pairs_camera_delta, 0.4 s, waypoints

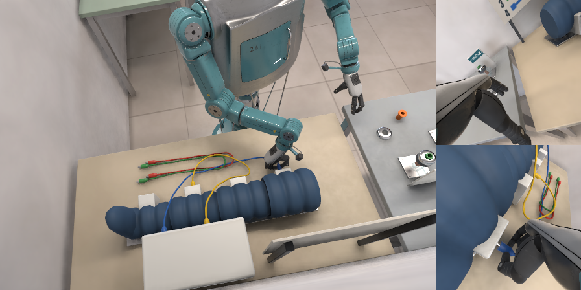R 256 93 1161, 45 53 72, -89 28 35, 4, tips 18 33 106, 18 59 108, 7 45 63. L 527 -182 1159, 7 44 90, -48 -78 42, 96, tips 15 12 123, 21 -106 124, 4 -106 125. Base. Camera 1928, -7 -44 -90

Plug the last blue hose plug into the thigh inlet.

R: position x=+1 y=+4 z=-2 rotation rx=+0.0 ry=+0.2 rz=+0.4 grip=-4 thumb thumb_x=+3 thumb_y=+16 thumb_z=-8 index index_x=+4 index_y=-17 index_z=-10 middle middle_x=+0 middle_y=+0 middle_z=+0 | L: position x=+0 y=+0 z=+0 | base forward=+0 left=+0 turn_left=+0.0
